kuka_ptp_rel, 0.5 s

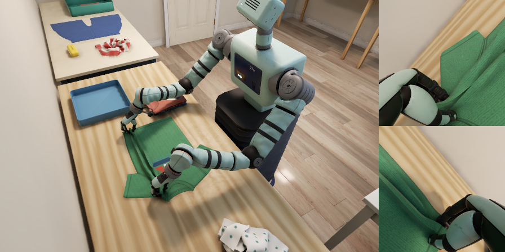R joints 47 13 -8 78 34 -92 46, 639 -171 14, 0 0 -100, 100 0 0, 8, tips 12 26 105, 18 46 105, 3 47 105. L joints 46 18 -8 79 39 -90 44, 641 205 14, 0 0 -100, -100 0 0, 12, tips 12 -23 105, 18 -47 105, 4 -47 105. Torso joints 215. Base. Camera 784 691 851, -35 -63 -69, -88 48 1

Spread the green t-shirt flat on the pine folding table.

R: PTP_REL {A1 -0.03, A2 0.00, A3 0.01, A4 0.07, A5 0.01, A6 -0.04, A7 0.01}
R: GRIP(0.0)
R: SET_thumb({thumb_x -0.1, thumb_y -2.9, thumb_z 0.7})
R: SET_index({index_x 0.3, index_y -0.8, index_z 0.1})
R: SET_middle({middle_x -0.1, middle_y -7.1, middle_z -0.5})
L: PTP_REL {A1 0.02, A2 -0.03, A3 0.03, A4 0.10, A5 0.02, A6 -0.14, A7 0.06}
L: GRIP(0.0)
L: SET_thumb({thumb_x -0.2, thumb_y -3.1, thumb_z -0.4})
L: SET_index({index_x 0.1, index_y 5.9, index_z -1.4})
L: SET_middle({middle_x 0.0, middle_y 7.5, middle_z 0.0})
